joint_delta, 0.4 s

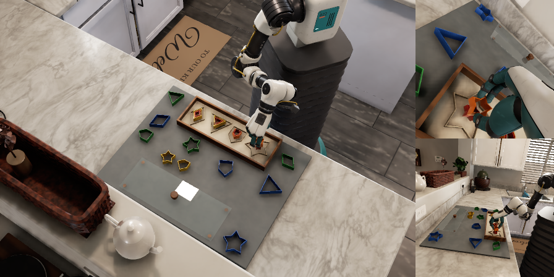R joints -12 16 135 -15 -99 50, 317 -346 78, 0 0 -100, 65 -76 0, 25, tips 15 28 124, 24 67 125, 6 67 125, -10 42 56, -22 42 51. Torso joints 454. Base. Camera 1163 -863 1642, -50 18 -85, 33 94 1

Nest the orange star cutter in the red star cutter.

R495487500488501496485t501509498i499495499m500496499r500500500l500500500
